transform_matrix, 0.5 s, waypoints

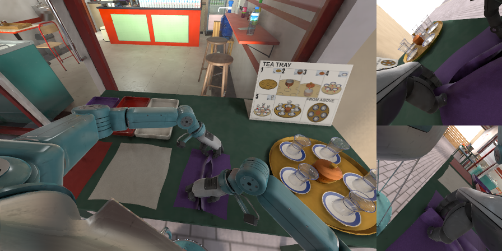R 298 65 14, 0 2 -100, -32 95 2, 39, tips 16 23 123, 21 76 125, 4 79 125. L 472 110 13, 0 0 -100, -31 95 -1, 11, tips 16 -40 120, 21 -63 123, 4 -69 123. Base. Head 28 46. Camera 142 38 536, 61 33 -72, 47 -88 0
right matrix: -0.948 -0.318 -0.004 0.298 -0.318 0.948 0.017 0.065 -0.002 0.017 -1.000 0.014; gripper: 0.039; thumb: 0.016 0.023 0.123; index: 0.021 0.076 0.125; middle: 0.004 0.079 0.125
left matrix: -0.949 -0.315 0.003 0.472 -0.315 0.949 -0.004 0.110 -0.001 -0.005 -1.000 0.013; gripper: 0.011; thumb: 0.016 -0.040 0.120; index: 0.021 -0.063 0.123; middle: 0.004 -0.069 0.123
base: 0.000 0.000 0.000
head: 0.489 0.804

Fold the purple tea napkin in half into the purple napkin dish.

right matrix: -0.947 -0.320 -0.005 0.298 -0.320 0.947 0.015 0.065 0.000 0.016 -1.000 0.013; gripper: 0.057; thumb: 0.015 0.008 0.125; index: 0.021 0.080 0.126; middle: 0.004 0.081 0.126
left matrix: -0.949 -0.315 0.002 0.473 -0.315 0.949 -0.003 0.111 -0.001 -0.003 -1.000 0.012; gripper: 0.051; thumb: 0.015 -0.013 0.124; index: 0.022 -0.081 0.125; middle: 0.004 -0.080 0.125
